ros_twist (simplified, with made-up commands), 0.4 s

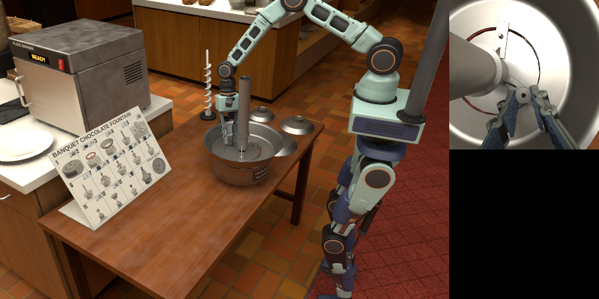R 543 82 141, -13 20 -97, 81 59 1, 23. Base. Camera 151 1313 923, 27 -80 -54, -95 -33 1

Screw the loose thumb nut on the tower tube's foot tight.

twist: {linear: {x: -0.001, y: -0.002, z: 0.000}, angular: {x: 0.00, y: 0.00, z: -0.36}}
gripper: {position: 0.017}
cmd_vel: {linear: {x: 0.000, y: 0.000}, angular: {z: 0.000}}
